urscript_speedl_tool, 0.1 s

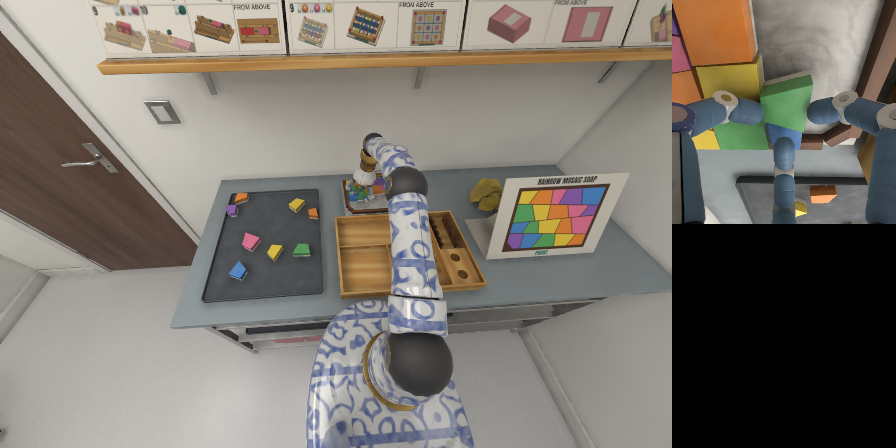R 103 696 694, -11 99 1, -43 -3 -90, 32, tips 0 -27 133, 25 14 133, -15 9 128. Base. Camera 745, 0 79 61, 100 0 0

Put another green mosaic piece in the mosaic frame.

speedl(in_tool([0.000, 0.000, 0.000, 0.00, 0.00, 0.00]), a=5)
rq_move(225)
set_thumb([0.000, 0.000, 0.000])
set_index([0.000, 0.000, 0.000])
set_middle([0.000, 0.000, 0.000])
set_base([0.000, 0.000, 0.00])
